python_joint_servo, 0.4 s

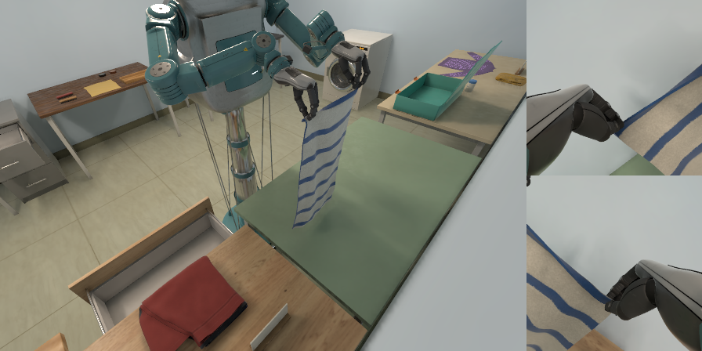R joints 69 33 -71 106 22 -80 69, 563 -122 1392, 34 -1 -94, 94 -1 34, 1, tips 12 39 124, 19 53 124, 3 56 126. L joints 48 15 -41 104 5 -88 44, 566 103 1404, 34 0 -94, -94 -2 -34, 0, tips 12 -48 121, 20 -46 123, 3 -53 124. Torso joints 682. Base. Camera 963 -638 1745, -58 47 -67, 68 73 -7
right.servo_j([1.197, 0.571, -1.238, 1.849, 0.378, -1.393, 1.204])
right.gripper.move(0.001)
right.move_thumb(0.012, 0.039, 0.124)
right.move_index(0.019, 0.053, 0.124)
right.move_middle(0.003, 0.056, 0.126)
left.servo_j([0.843, 0.264, -0.716, 1.816, 0.087, -1.540, 0.764])
left.gripper.move(0.000)
left.move_thumb(0.012, -0.048, 0.121)
left.move_index(0.020, -0.046, 0.123)
left.move_middle(0.003, -0.053, 0.124)
torso.move(0.682)
base.move(0.000, 0.000, 0.000)

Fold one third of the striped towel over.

right.servo_j([1.201, 0.516, -1.233, 1.675, 0.325, -1.259, 1.164])
right.gripper.move(0.000)
right.move_thumb(0.019, 0.065, 0.112)
right.move_index(0.020, 0.037, 0.117)
right.move_middle(0.005, 0.047, 0.121)
left.servo_j([0.892, 0.230, -0.715, 1.638, 0.057, -1.382, 0.747])
left.move_thumb(0.018, -0.066, 0.112)
left.move_index(0.019, -0.035, 0.116)
left.move_middle(0.004, -0.044, 0.120)
